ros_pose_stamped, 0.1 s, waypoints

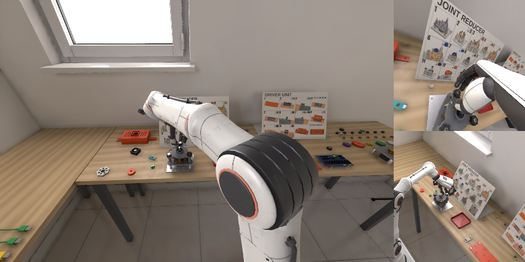R 638 213 113, 0 0 -100, 85 -52 0, 33, tips 23 40 176, 34 94 178, 9 94 178, -14 57 93, -30 55 84. Base. Camera 30 153 586, 83 -4 -56, -5 -100 0
pose: {position: {x: 0.6376, y: 0.2126, z: 0.1130}, orientation: {x: -0.872, y: -0.490, z: 0.001, w: 0.001}}
gripper: {position: 0.0332}
thumb: {thumb_x: 0.0231, thumb_y: 0.0397, thumb_z: 0.1765}
index: {index_x: 0.0337, index_y: 0.0942, index_z: 0.1778}
middle: {middle_x: 0.0091, middle_y: 0.0942, middle_z: 0.1778}
ring: {ring_x: -0.0137, ring_y: 0.0571, ring_z: 0.0934}
little: {little_x: -0.0301, little_y: 0.0554, little_z: 0.0841}
base: {forward: 0.0000, left: 0.0000, turn_left: 0.000}

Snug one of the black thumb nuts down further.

pose: {position: {x: 0.6365, y: 0.2121, z: 0.1134}, orientation: {x: -0.870, y: -0.494, z: -0.005, w: 0.001}}
gripper: {position: 0.0346}
thumb: {thumb_x: 0.0187, thumb_y: 0.0390, thumb_z: 0.1765}
index: {index_x: 0.0337, index_y: 0.0943, index_z: 0.1778}
ring: {ring_x: -0.0138, ring_y: 0.0571, ring_z: 0.0928}
little: {little_x: -0.0298, little_y: 0.0555, little_z: 0.0835}
base: {forward: -0.0002, left: 0.0001, turn_left: 0.000}
